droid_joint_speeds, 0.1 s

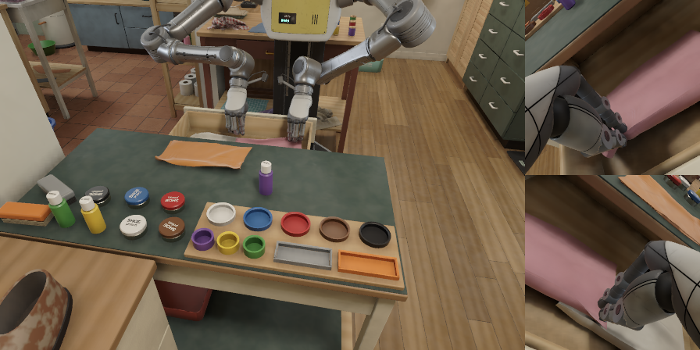R joints 39 53 -54 126 -152 86 -103, 490 -168 741, -3 2 -100, 100 -9 -3, 0, tips 17 43 135, 25 54 136, 6 56 136, -12 56 131. L joints 83 32 -121 126 21 -76 135, 496 21 735, 0 -2 -100, -100 5 0, 0, tips 17 -42 135, 25 -54 136, 6 -54 136, -11 -51 132. Torso joints 650. Base. Camera 1506 62 1376, -77 -11 -63, -15 99 0

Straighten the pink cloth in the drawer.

[0.01, -0.01, -0.01, -0.05, -0.02, -0.05, -0.02, 1.00, 0.000, 0.000, 0.000, 0.001, 0.012, 0.001, 0.000, 0.016, -0.002, 0.000, 0.000, 0.000, -0.06, -0.09, -0.09, -0.02, -0.09, -0.05, 0.12, 1.00, 0.000, 0.000, 0.000, 0.000, 0.000, 0.000, 0.000, 0.000, 0.000, 0.000, 0.000, 0.000, -0.015, 0.000, 0.000, 0.00]
